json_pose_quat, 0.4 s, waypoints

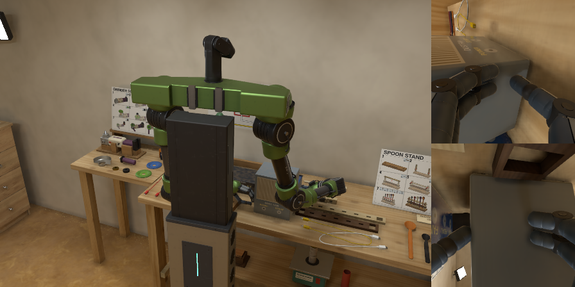R 493 -299 916, -19 80 -58, -97 -23 -1, 58, tips 0 -40 132, 12 33 132, -12 36 133. L 417 -79 910, -8 -86 -50, 4 50 -86, 13, tips 0 17 145, 12 -13 146, -12 -14 146. Base. Camera -1279 -429 2030, 87 28 -42, 30 -95 0
{"right": {"position": [0.493, -0.299, 0.916], "rotation": [0.288, -0.698, 0.549, 0.360], "gripper": 0.058, "thumb": [0.000, -0.040, 0.132], "index": [0.012, 0.033, 0.132], "middle": [-0.012, 0.036, 0.133]}, "left": {"position": [0.417, -0.079, 0.910], "rotation": [0.025, -0.040, -0.866, 0.498], "gripper": 0.013, "thumb": [0.000, 0.017, 0.145], "index": [0.012, -0.013, 0.146], "middle": [-0.012, -0.014, 0.146]}, "base": [0.000, 0.000, 0.000]}

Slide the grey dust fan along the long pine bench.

{"right": {"position": [0.477, -0.292, 0.914], "rotation": [0.286, -0.699, 0.545, 0.364], "gripper": 0.039, "thumb": [0.000, -0.024, 0.129], "middle": [-0.012, 0.033, 0.133]}, "left": {"position": [0.405, -0.081, 0.910], "rotation": [0.025, -0.042, -0.865, 0.499], "gripper": 0.023, "index": [0.012, -0.023, 0.149], "middle": [-0.012, -0.024, 0.149]}}
